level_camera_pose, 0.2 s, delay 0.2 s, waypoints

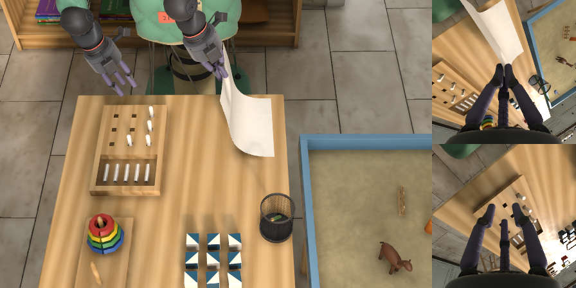R -284 1240 1184, 34 94 -1, 94 -34 -2, 36. L -21 1151 1129, 35 94 0, 93 -35 -2, 4. Camera 1357, -2 79 62, 100 3 0
R429810546534594499594466498036 L495788532535594500593465498004

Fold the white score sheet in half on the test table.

L496793532498600500600502498007
